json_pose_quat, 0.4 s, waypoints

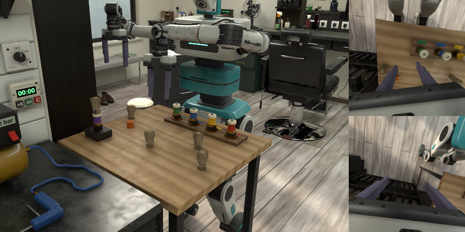R 256 -422 180, 0 0 -100, 0 100 0, 128. L 386 -33 118, 10 2 -99, -20 98 0, 64. Base. Camera 1379 803 542, -74 -56 -37, -61 80 0
{"right": {"position": [0.256, -0.422, 0.180], "rotation": [0.000, 0.000, -1.000, 0.000], "gripper": 0.128}, "left": {"position": [0.386, -0.033, 0.118], "rotation": [0.051, -0.099, 0.994, 0.006], "gripper": 0.064}, "base": [0.000, 0.000, 0.000]}

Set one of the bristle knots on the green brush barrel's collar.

{"left": {"position": [0.416, -0.086, 0.118], "rotation": [0.025, -0.311, 0.950, 0.010]}}
